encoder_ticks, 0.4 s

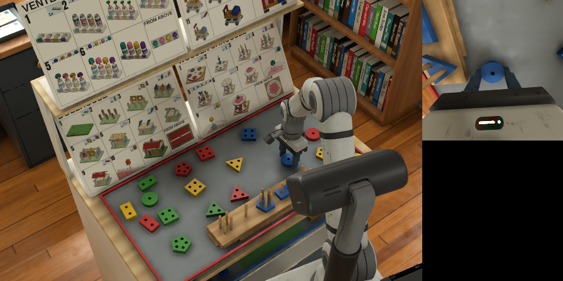R joints 12 33 111 0 36 -114, 545 -102 867, 0 0 -100, 98 21 0, 50. Torso joints 480. Base. Camera -503 559 2299, 63 -24 -74, -38 -92 -3
2183,2418,3314,2047,2463,753,50,480,0,0,2048

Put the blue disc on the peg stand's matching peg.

2145,2302,3347,2047,2545,791,47,480,0,0,2048
